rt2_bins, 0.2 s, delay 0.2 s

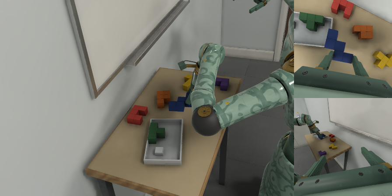R 428 -377 1017, 60 75 -28, 80 -55 26, 110. L 504 182 848, 39 8 -92, 22 -98 1, 58. Base. Camera 147 1124 1600, 41 -69 -59, -90 -43 -11

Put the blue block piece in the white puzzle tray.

0 128 128 128 128 128 128 0 134 135 129 128 128 158 143 128 128 128
